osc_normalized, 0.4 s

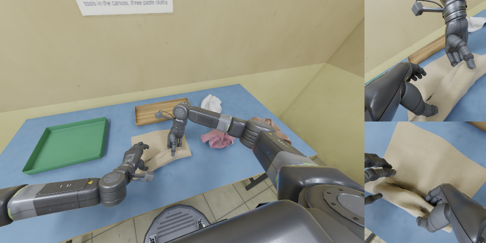R 383 -58 38, -78 25 -57, 61 14 -78, 24, tips 16 22 125, 22 63 126, 4 61 126, -13 63 121, -28 57 109. L 383 63 53, 28 -25 -93, -94 14 -32, 80, tips 15 1 124, 21 -94 125, 4 -94 125, -13 -95 121, -28 -96 107. Base. Camera 83 -22 600, 64 -19 -74, -27 -96 1

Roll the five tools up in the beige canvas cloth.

[0.000, 0.000, 0.000, 0.000, 0.000, 0.000, 0.80, 0.000, 0.000, 0.000, 0.000, 0.000, 0.000, 0.000, 0.000, 0.000, 0.000, 0.000, 0.000, 0.000, 0.000, 0.000, -0.022, 0.002, -0.025, -0.008, -0.316, -0.001, -0.67, 0.000, 0.000, 0.000, 0.000, 0.000, 0.000, 0.000, 0.000, 0.000, 0.000, 0.000, 0.000, 0.000, 0.000, 0.000, 0.000, 0.000, 0.000]
